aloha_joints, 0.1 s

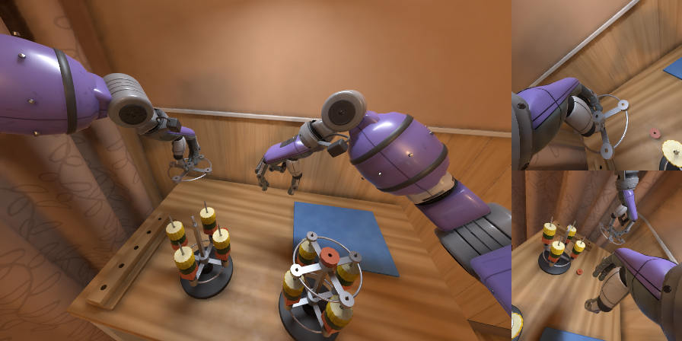R joints 76 33 -45 100 80 -86 -14, 469 -55 239, 0 0 -100, 35 94 0, 49, tips 15 14 125, 24 78 125, 6 79 125, -10 40 66. L joints -40 137 46 100 88 -40 45, 548 184 256, 1 0 -100, -97 23 -1, 18, tips 15 -32 123, 24 -64 125, 5 -65 125, -10 -43 56. Torso joints 521. Base. Camera 114 0 535, 82 0 -57, 0 -100 0
[-0.698, 2.392, 0.803, 1.745, 1.539, -0.707, 0.777, 0.18, 0.015, -0.032, 0.123, 0.024, -0.064, 0.125, 0.005, -0.065, 0.125, -0.010, -0.043, 0.056, 1.319, 0.568, -0.790, 1.747, 1.405, -1.494, -0.245, 0.51, 0.015, 0.014, 0.125, 0.024, 0.078, 0.125, 0.006, 0.079, 0.125, -0.010, 0.040, 0.066, 0.521, 0.000, 0.000, 0.000]

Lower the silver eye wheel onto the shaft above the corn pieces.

[-0.624, 2.374, 0.772, 1.877, 1.458, -0.749, 0.948, 0.03, 0.016, -0.048, 0.118, 0.023, -0.056, 0.122, 0.005, -0.056, 0.121, -0.010, -0.042, 0.056, 1.324, 0.569, -0.789, 1.752, 1.406, -1.498, -0.240, 0.51, 0.015, 0.015, 0.125, 0.024, 0.078, 0.125, 0.006, 0.079, 0.125, -0.010, 0.040, 0.066, 0.520, 0.000, 0.000, 0.000]
